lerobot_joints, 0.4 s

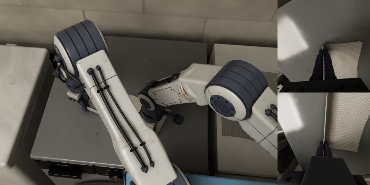R joints -55 61 84 0 34 -16, 567 225 874, 0 0 -100, 95 -31 0, 3. L joints 38 57 95 0 28 -147, 645 472 875, 0 0 -100, 95 -32 0, 3. Torso joints 811. Camera 133 201 1811, 53 8 -84, 11 -99 -2
{"right_j1.pos": -55.1, "right_j2.pos": 61.3, "right_j3.pos": 84.3, "right_j4.pos": -0.3, "right_j5.pos": 34.3, "right_j6.pos": -16.5, "right_grip.pos": 4, "left_j1.pos": 38.2, "left_j2.pos": 57.3, "left_j3.pos": 94.7, "left_j4.pos": 0.0, "left_j5.pos": 28.0, "left_j6.pos": -146.7, "left_grip.pos": 4, "t1.pos": 811.1}

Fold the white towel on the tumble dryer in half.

{"right_j1.pos": -56.0, "right_j2.pos": 61.3, "right_j3.pos": 85.2, "right_j4.pos": -0.2, "right_j5.pos": 33.4, "right_j6.pos": -15.6, "right_grip.pos": 20, "left_j1.pos": 39.0, "left_j2.pos": 57.5, "left_j3.pos": 95.4, "left_j4.pos": -0.1, "left_j5.pos": 27.1, "left_j6.pos": -147.4, "left_grip.pos": 20, "t1.pos": 811.0}
